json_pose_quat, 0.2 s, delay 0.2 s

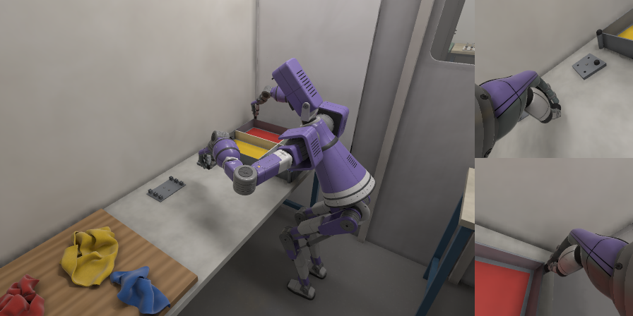R 685 -421 903, 0 0 -100, 96 -29 0, 0, tips 15 43 123, 21 51 125, 4 49 124, -13 51 122. L 503 323 931, -1 0 -100, -100 4 1, 11, tips 15 -33 124, 21 -60 125, 4 -59 126, -13 -54 122. Base. Camera -372 1278 1760, 50 -69 -52, -82 -57 -2
{"right": {"position": [0.685, -0.421, 0.903], "rotation": [0.001, 0.804, 0.595, 0.000], "gripper": 0.000, "thumb": [0.015, 0.043, 0.123], "index": [0.021, 0.051, 0.125], "middle": [0.004, 0.049, 0.124], "ring": [-0.013, 0.051, 0.122]}, "left": {"position": [0.503, 0.323, 0.931], "rotation": [0.004, 0.692, -0.722, -0.003], "gripper": 0.011, "thumb": [0.015, -0.033, 0.124], "index": [0.021, -0.060, 0.125], "middle": [0.004, -0.059, 0.126], "ring": [-0.013, -0.054, 0.122]}, "base": [0.000, 0.000, 0.000]}

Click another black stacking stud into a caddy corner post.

{"right": {"position": [0.685, -0.421, 0.897], "thumb": [0.020, 0.076, 0.105], "index": [0.019, 0.029, 0.114], "middle": [0.005, 0.039, 0.120]}, "left": {"gripper": 0.000, "thumb": [0.016, -0.052, 0.117], "index": [0.020, -0.047, 0.120], "middle": [0.004, -0.052, 0.122]}}
